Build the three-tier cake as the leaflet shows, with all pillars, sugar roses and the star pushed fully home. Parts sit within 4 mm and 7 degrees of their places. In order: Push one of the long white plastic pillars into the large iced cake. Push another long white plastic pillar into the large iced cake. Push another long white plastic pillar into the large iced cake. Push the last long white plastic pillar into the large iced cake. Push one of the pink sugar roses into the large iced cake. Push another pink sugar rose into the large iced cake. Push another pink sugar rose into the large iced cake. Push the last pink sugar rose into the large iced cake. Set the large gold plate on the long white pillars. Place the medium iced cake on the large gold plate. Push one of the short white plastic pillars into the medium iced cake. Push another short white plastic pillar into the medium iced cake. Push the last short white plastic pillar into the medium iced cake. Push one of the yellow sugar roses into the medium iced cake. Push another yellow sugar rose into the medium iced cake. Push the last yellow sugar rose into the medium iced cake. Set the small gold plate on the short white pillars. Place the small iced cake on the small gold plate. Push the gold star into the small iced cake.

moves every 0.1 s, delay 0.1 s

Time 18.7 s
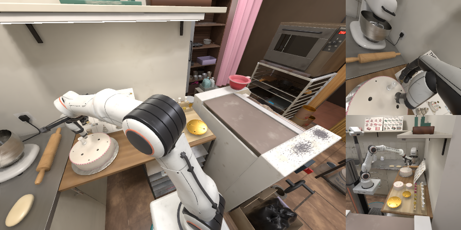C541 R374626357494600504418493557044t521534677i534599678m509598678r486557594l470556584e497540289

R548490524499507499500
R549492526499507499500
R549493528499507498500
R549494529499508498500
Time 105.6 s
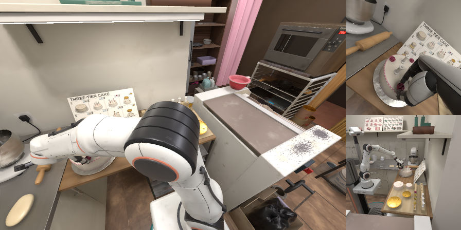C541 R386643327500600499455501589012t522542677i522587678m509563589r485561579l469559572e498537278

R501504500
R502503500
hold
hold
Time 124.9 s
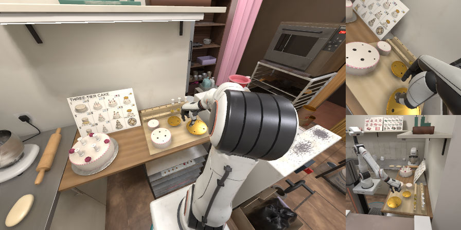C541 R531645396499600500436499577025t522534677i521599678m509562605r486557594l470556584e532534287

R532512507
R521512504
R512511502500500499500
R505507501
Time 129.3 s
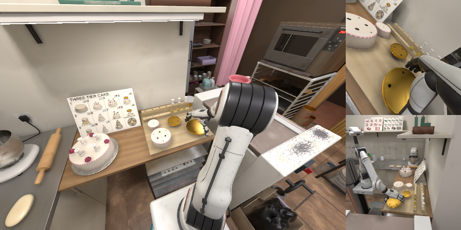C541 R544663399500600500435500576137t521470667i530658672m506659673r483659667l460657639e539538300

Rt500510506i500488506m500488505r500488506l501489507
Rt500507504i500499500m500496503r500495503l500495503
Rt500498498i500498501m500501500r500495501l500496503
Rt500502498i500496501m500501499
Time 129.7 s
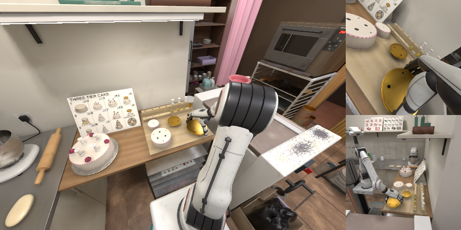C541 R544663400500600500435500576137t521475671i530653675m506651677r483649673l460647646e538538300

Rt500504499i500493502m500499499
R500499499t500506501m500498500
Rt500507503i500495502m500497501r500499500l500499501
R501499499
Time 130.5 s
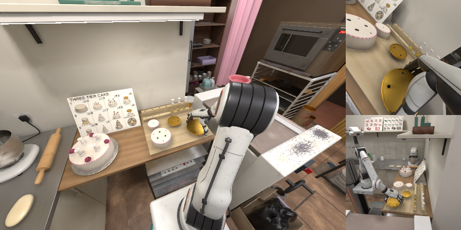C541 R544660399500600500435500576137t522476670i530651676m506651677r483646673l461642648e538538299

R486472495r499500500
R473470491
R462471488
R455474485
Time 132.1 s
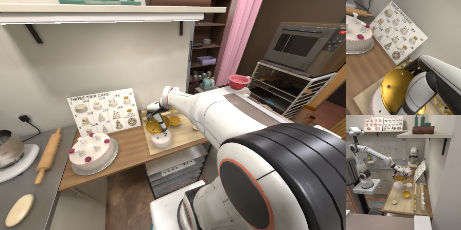C541 R468630375501600501434500575137t521476670i530651676m505651677r482646673l460642648e530533262

R449490482
R449490483
R448492484499499502500t499506501i499494502m501498500r501500500
R447493484
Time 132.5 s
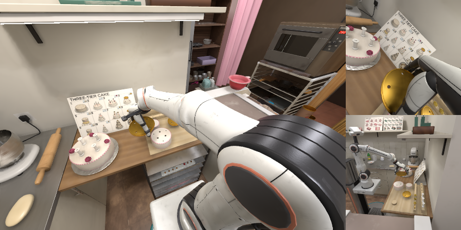C541 R445626367501600501434500575137t521476670i530651676m506651677r482646673l460642648e530532267

R447494484
R447494484500499501500
R447495482
R448496482
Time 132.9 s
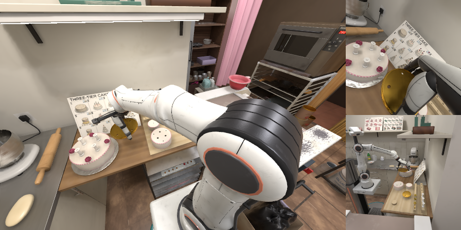C541 R422624360502600500433501575137t521477670i530651676m506651677r482647673l460642648e523532274

R447495483
R447496483
R450498483
R453500485
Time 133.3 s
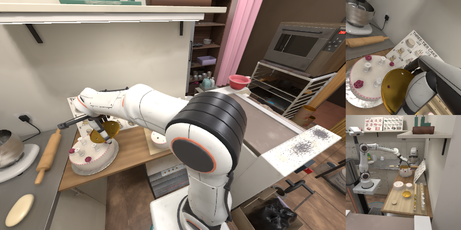C541 R398623352502600500433501575137t521477670i530651676m506651677r482647673l460642648e510534280

R455502487
R461503489
R468503490
R477505493
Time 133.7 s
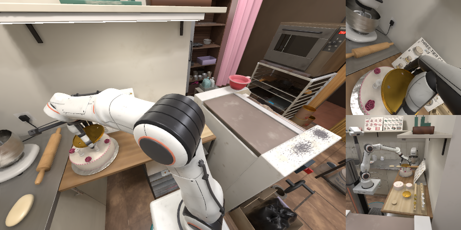C541 R380625347501600500433501575137t521477670i530651676m506651677r482647673l460642648e498538284

R485508496
R493508498
R499507499i500495502r499499500
R502504499
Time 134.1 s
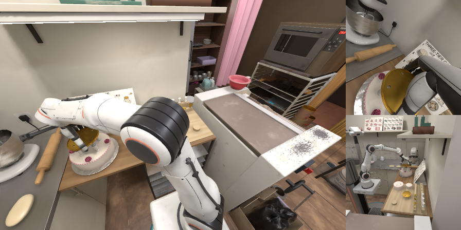C541 R376629346501600500433501574137t521477670i530651676m506651677r482647673l460642648e494540285

hold
hold
hold
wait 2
R503499500
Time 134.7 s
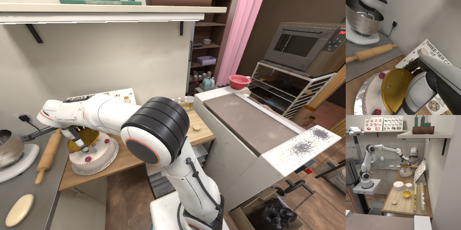C541 R376629346500600500433500574137t521477670i530651676m506651677r481646673l460642648e494540285

hold
R503498500
hold
Rt500506502i499495502r501498500
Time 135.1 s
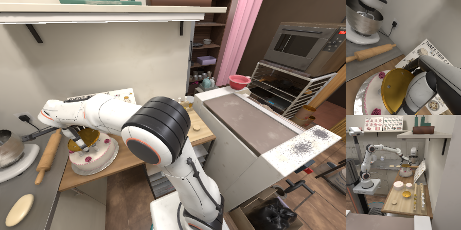C541 R376629346500600500433500574137t521477670i530651676m506651677r481646673l460642648e494540285

hold
R501500499
R501502499500500501500
R502504500500500502500
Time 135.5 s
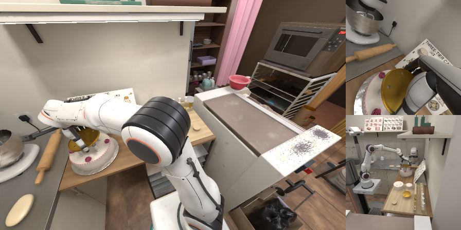C541 R376630346500600500433500574137t522477670i530651676m506651677r482646673l460642648e494540285

R502504501500500502500
R501503500500500502500
R500504499500500502500
R500504499
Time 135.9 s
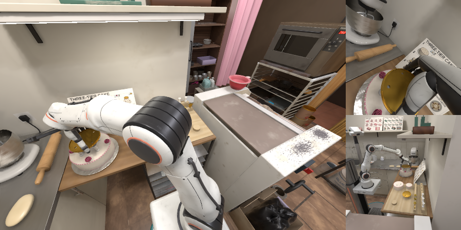C541 R376632346497600500433498574137t522477670i530651676m506651677r482646673l460642648e495540285

R501503499500500501500
R501503499500500501500
R502503499
R502503500
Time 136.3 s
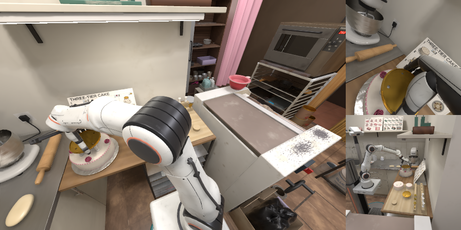C541 R376634346496600500433498574137t522477670i530651676m506651677r482646673l460642648e495540285

R502502500t498505501r501497501
R502501500
R502500499
hold
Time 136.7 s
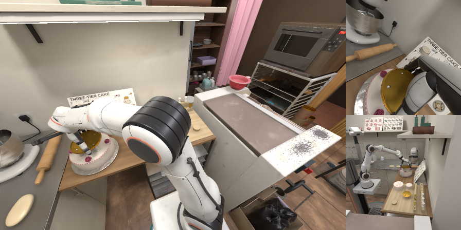C541 R376635346496600500433498574137t521477670i530651676m506651677r482646673l460642648e495540285

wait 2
Ri499496501r501499500
Rt500502500i500499500m500499500r500499500l500501500
R501499500t500499500i500501500m500501500r500501500
Rt500499499i500502499m500502499
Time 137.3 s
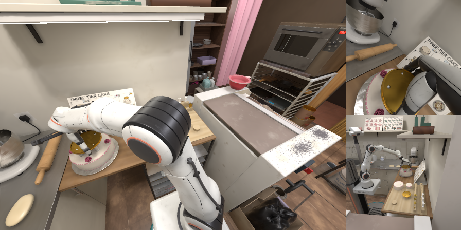C541 R376635346496600500433497574137t521475669i530650676m506651677r482646673l460643648e495540285

Rt500499499i500506497m500503498r500502500l500502499
Rt498499499i500508496m500503498r500503500
Rt501497498m500505497r500506498l500503498
Rt500494496i500515490m500508495r500512494l500508495
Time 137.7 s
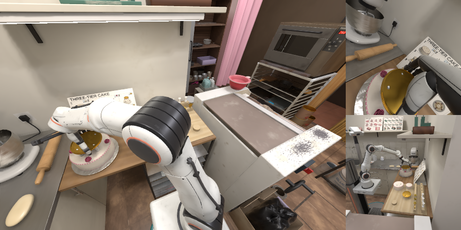C541 R376635346496600500433497574137t521472668i530652676m506655674r482650672l460645647e495540285

Rt503495497i500512493r500513492l500513491
Rt500499499i500509494l500511492
Rt500502502i500500499m500502499l500507495
R501493499t500503502
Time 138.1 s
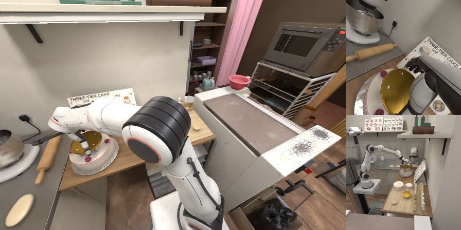C541 R376635346496600500433497574137t522469666i530665668m506662670r482662665l460659637e495540285

R502487500r500501500
R508482501t499501500i500499500
R517481503500499500500
R530484507500497500500
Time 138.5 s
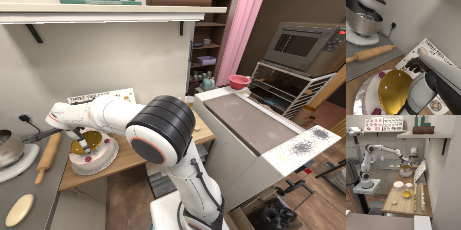C541 R379629347496600500433497574137t522471667i530662668m506663670r482664665l460660637e499538284

R542489510500494500500
R549494512500493499500
R551497513500493499500
R552499513500492499500
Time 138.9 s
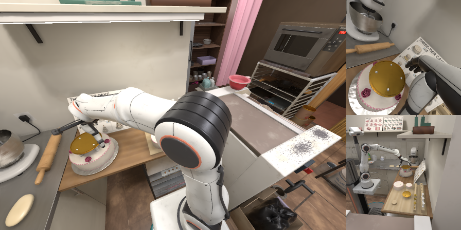C541 R399626352496600501426497567137t521471667i530662668m506663670r482664665l460660637e513534280

R553500513500492499500
R554502513499493498500
R553503513499493498500
R552505513500492498500
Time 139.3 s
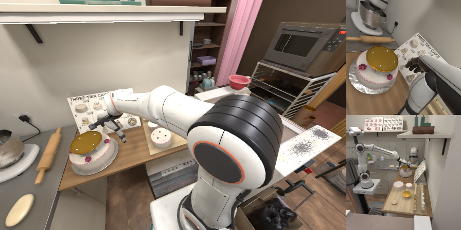C541 R421627358497600500418497557137t521471667i530662668m506663670r482664665l460660637e524532274

R553508514500492498500
R550509514499493498500
R549509514499493498500
R549511514499493498500
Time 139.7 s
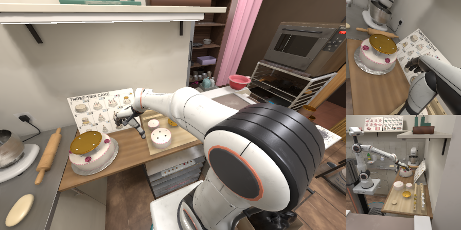C541 R443630364497600501412498547137t521471667i530662668m506663670r482664665l460660637e527532270

R550513514499492498500
R551513512499492498500
R549511510500493498500
R545511509500493498500
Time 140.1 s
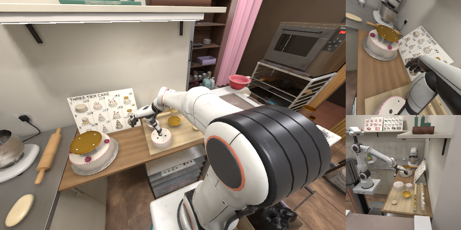C541 R464635369498600501407497536137t521471667i530662668m506663670r482664665l460660637e527532271

R540514509499494498500
R531516507499496498500
R524517505499497498500
R515514503
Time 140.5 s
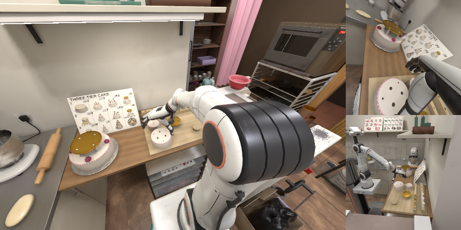C541 R478642372498600501404498529137t521471667i530662668m506663670r482664665l460660637e526533276

R508510502
R503505500
hold
R500499499500500499500
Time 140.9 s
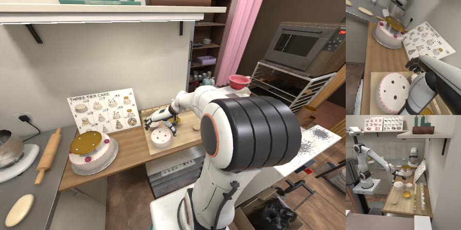C541 R480645373499600500404499529137t521471667i530662668m506663670r482664665l460660637e526533278

hold
R501500500t500500501i500500501m500498502r500497502l500497502
R501506500t500502502i499500500m500499500
R500513500t500511504i500495502m500496501
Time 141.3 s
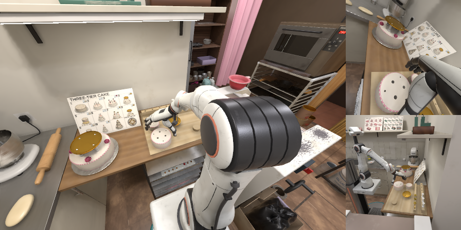C541 R480645373500600500404500529137t521471668i530662669m506662671r482661666l460657639e526533278

R501520499t500503501i500497502m500498501
R502523498t500506502i500496502m500497501r500499500
R502519499t501515504i500491503m500495501
R501514499t500496499i500501500m500501500
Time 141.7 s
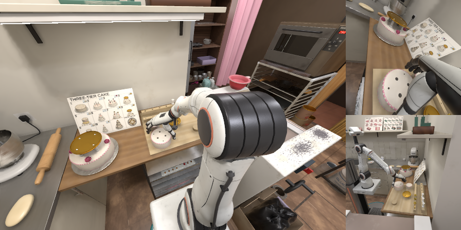C541 R481655373500600500404500529137t521482672i530655672m506657671r482660667l460657639e525533283

R501506500t500501500i500498501m500499501
Rt500489497i500505498m500503500
Ri500502499
hold
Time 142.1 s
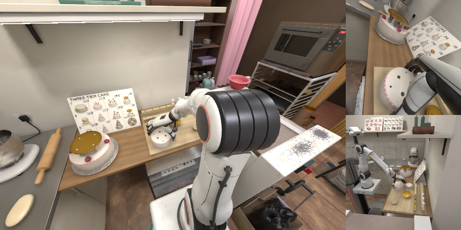C541 R481656373500600500404500529137t521476670i530658671m506659672r482660667l460657639e525533284

Ri500501500
hold
R500500499
hold
R500500500
R500500500
hold
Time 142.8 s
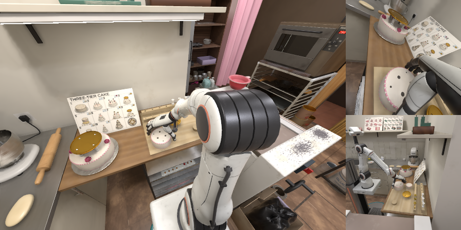C541 R481657373500600500404500529137t521474669i530659671m506659672r482660667l460657639e525534284

hold
Rt500505503i500496503m500496503r500496503l500496503
R500499500t500510506i500490506m500490506r500491506l500491507
Rt500512506i500488506m500488505r500489505l500490507
Rt500511504i500486504m500487503r500487503l500490506
Rt500512502i500499500m500489501r500489501l500491505
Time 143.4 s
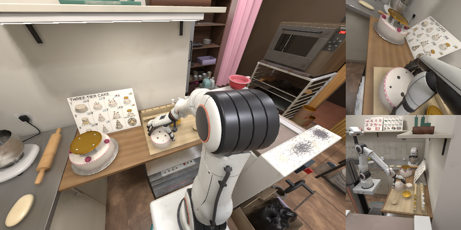C541 R480656373500600500404500529137t521484675i530650676m506648677r482649672l460647646e525534285

Rt500499500i500502499m500488500r500488500
R500499499t500501501i500501500m500499501r500501500l501500500
Rt500508502i500496501m500498501r500504500l500502499
Rt500519504i500493502
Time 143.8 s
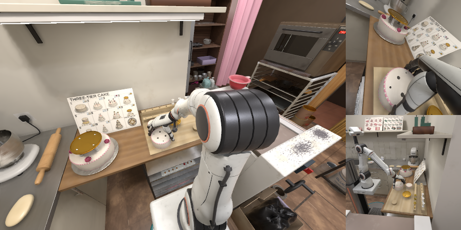C541 R480656373500600500404500529137t521483675i530649676m506644678r482641673l461641649e525533284

R500499500t500517504m500496500
Rt500516504i500491504m500491500r500498500l500499501
Rr500496500l500498501
Rr500497500
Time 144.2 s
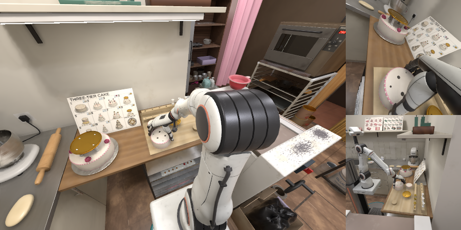C541 R480656373500600500404500529136t521489677i530648677m506643678r482642673l460642649e525533284

Ri499490503
hold
hold
hold
hold
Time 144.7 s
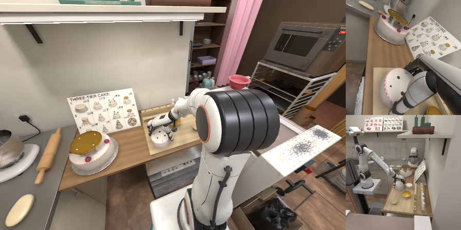C541 R480656373500600500404500529130t521492677i530646678m506640678r482640673l461638650e525534284

hold
Rt500512502i500491502m500494500r500498500l500501500
hold
hold
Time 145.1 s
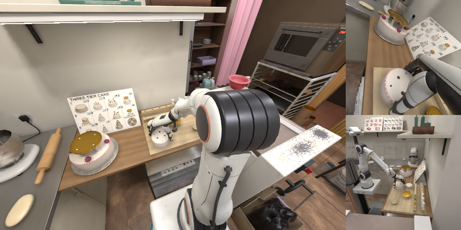C541 R480656373499600501404499529125t521495678i530643678m506639678r482638673l461639650e525534285

Rt499511501i500493502m500492500r500498500l500499501
hold
Ri499492502r500498500l500498501
hold
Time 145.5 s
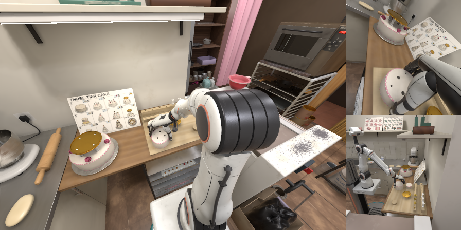C541 R480656373499600501404499529120t521498678i529640679m506637678r482636673l461637651e525534285

hold
Rt500510501i500493501m500493500r500499500l500499500
hold
Rt500510501m501492501r500498500
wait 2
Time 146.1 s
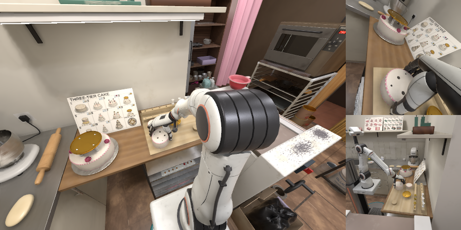C541 R480656373499600501404499529115t521500678i530637679m506635678r482634673l461635651e525534285

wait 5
Rt499509501i500496501m500493500r500499500l500499501
hold
Ri500496500
hold
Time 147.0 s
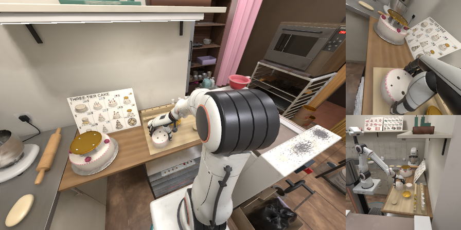C541 R480656373499600501404499529113t521501678i530637680m506634678r482633672l461635652e525534284

hold
Rm500493500r500499500
hold
hold
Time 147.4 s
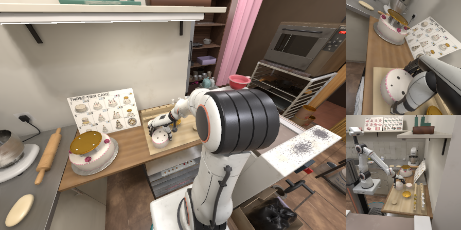C541 R480656373500600501404499529112t521502678i530636679m506634678r482633672l461634652e525534284

hold
Rt500508500
hold
Ri500496500m500493500r500499500l500499500
Rt500509500i500495500m500492500r500498500l500498501
hold
Rt500510500m500491500r500498500
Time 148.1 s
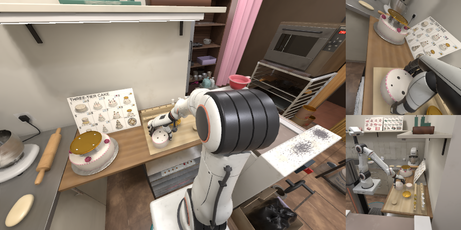C541 R480656373500600500404500529110t521502677i530635679m506633678r482631672l461633653e525534285

Rt500511500i500495500m500491500r500498500l500498501
Ri500494501m500490500r500498500
Rt500512501r500498500l500498501
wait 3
Rt500510501i500496500r500499500
